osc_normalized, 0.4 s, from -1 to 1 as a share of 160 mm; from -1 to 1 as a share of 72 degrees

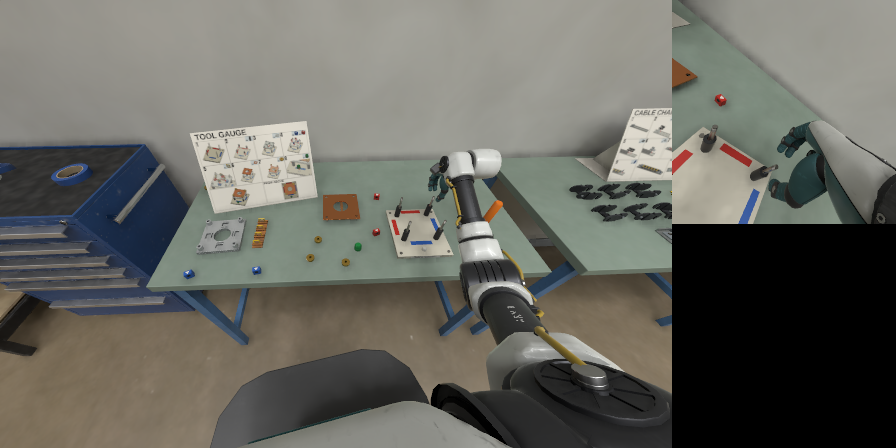R 592 -493 978, 2 -1 -100, 99 -17 3, 40, tips 15 19 124, 24 74 125, 7 75 125, -10 41 63, -22 40 57. Base. Head -12 48. Camera 74 -22 1502, 65 -14 -75, -21 -98 0

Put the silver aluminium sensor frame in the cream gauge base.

[0.002, 0.000, 0.075, 0.002, 0.013, -0.001, 0.17, 0.000, 0.000, 0.000, 0.000, 0.000, 0.000, 0.000, 0.000, 0.000, 0.001, -0.005, 0.016, -0.001, -0.001, 0.007, 0.000, 0.000, 0.000, 0.000, 0.000]
